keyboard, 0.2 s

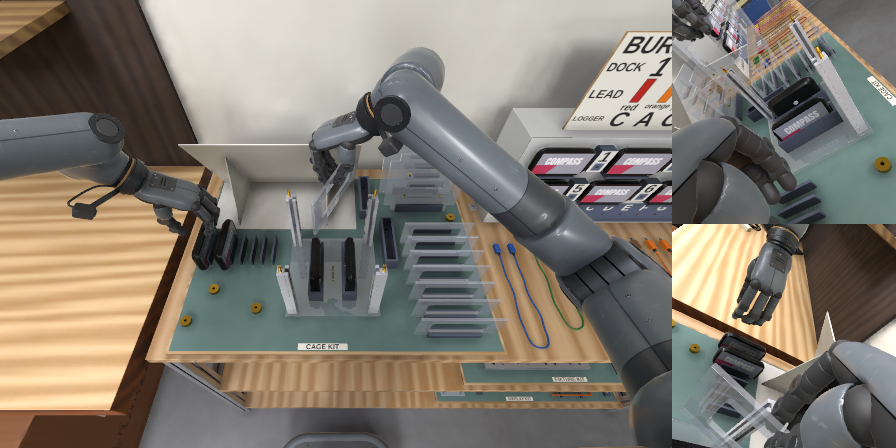R -7 395 422, -3 100 1, -95 -3 32, 1, tips 16 38 124, 24 55 125, 6 54 124, -13 51 121. L -290 503 387, 0 100 -1, -99 0 -17, 33, tips 16 -22 124, 26 -72 125, 6 -71 125, -15 -72 121. Base. Head -1 52. Camera 716, 0 78 62, 100 0 0

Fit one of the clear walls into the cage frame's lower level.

R> a42 r1 s19 q11 x1
